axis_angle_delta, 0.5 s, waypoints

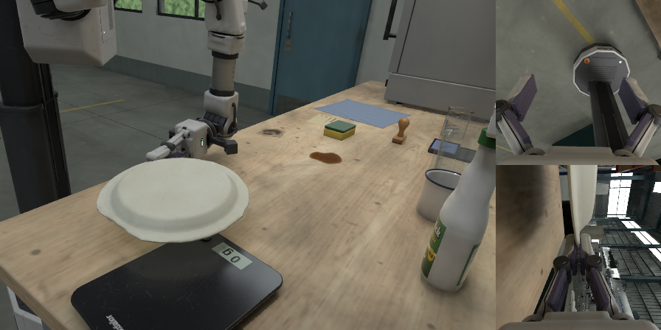R 303 -549 70, -62 -79 -6, -3 -5 100, 2. L 563 247 229, 0 0 -100, 0 -100 0, 96. Camera 347 -1163 346, 19 89 -42, 98 -17 8

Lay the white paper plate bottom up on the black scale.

right position: 1.1 -11.7 -0.8; rotation: 0.63 -0.59 -0.51 1.7; gripper: 0.0
left position: 0.0 0.0 0.0; rotation: 0.85 -0.52 0.10 0.1
